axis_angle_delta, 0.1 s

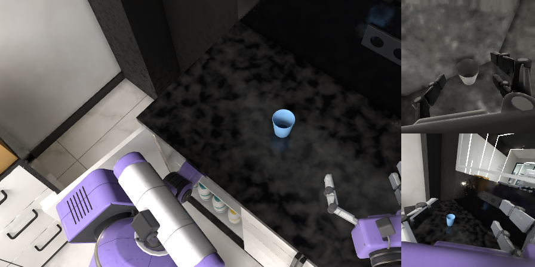R 530 -274 1248, 68 73 -7, 73 -68 -2, 128. L 858 151 590, 78 -32 -55, -30 -95 13, 108. Camera 134 -310 2070, 27 38 -88, 67 -73 -11

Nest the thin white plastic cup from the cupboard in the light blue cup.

right position: 0.0 0.0 0.0; rotation: 0.45 -0.26 0.85 0.1
left position: 0.1 0.0 -0.1; rotation: 0.35 -0.03 0.94 0.2
